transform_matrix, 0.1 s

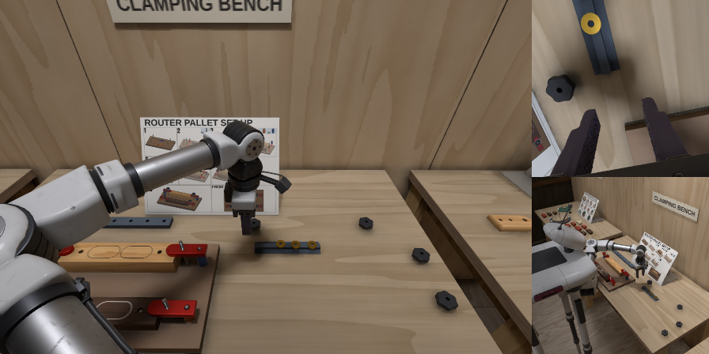R 691 45 120, 0 1 -100, -100 1 0, 42. Base. Head 0 37. Camera 257 0 581, 80 0 -60, 0 -100 0
matrix: -0.011 -1.000 0.004 0.691 -1.000 0.011 0.006 0.045 -0.006 -0.004 -1.000 0.120; gripper: 0.042
base: 0.000 0.000 0.000
head: 0.000 0.640

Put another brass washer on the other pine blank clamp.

matrix: -0.012 -1.000 0.006 0.696 -1.000 0.012 0.002 -0.001 -0.002 -0.006 -1.000 0.095
head: -0.002 0.640
